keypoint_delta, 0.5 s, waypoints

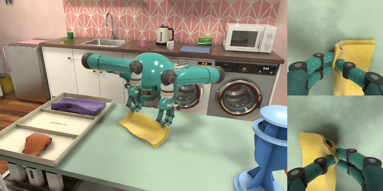R -44 538 1012, -4 100 -3, 70 5 71, 1, tips 0 -9 143, 12 8 145, -12 9 146. L 105 537 861, -3 100 -3, -71 -4 -70, 0, tips 0 9 143, 12 -8 145, -12 -9 146. Base. Camera 1408, 0 41 91, 100 -1 0

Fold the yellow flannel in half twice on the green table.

R531521532484496484477499477t500520489i500484492m500482491 L532521532484496484477499478t500480489i500517492m500517491 B500500500
